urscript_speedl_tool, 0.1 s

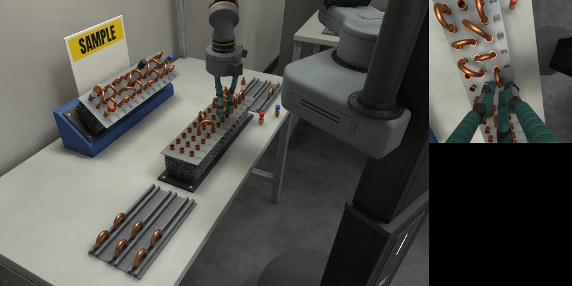R 26 547 906, 1 100 2, 100 -1 4, 19. Base. Camera 678, 0 60 80, 100 0 0

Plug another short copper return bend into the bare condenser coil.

speedl(in_tool([-0.014, -0.016, -0.103, 0.00, 0.00, 0.00]), a=5)
rq_move(218)
set_base([0.000, 0.000, 0.00])
